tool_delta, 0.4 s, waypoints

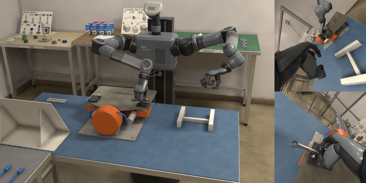R 5 866 1749, -1 100 1, -42 0 -91, 2, tips 18 32 108, 25 56 109, 6 44 65, -13 41 58. L 380 757 1670, -24 92 -30, 97 24 -2, 16, tips 17 -23 108, 26 -69 109, 6 -44 75, -13 -40 67. Base. Camera 990, -1 41 91, 100 3 0

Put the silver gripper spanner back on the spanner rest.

R500500483500500500498t500505498i500495498m500501498r500500500 L500500499500500500499t500500500i500500500m500500500r500500500 B500500500
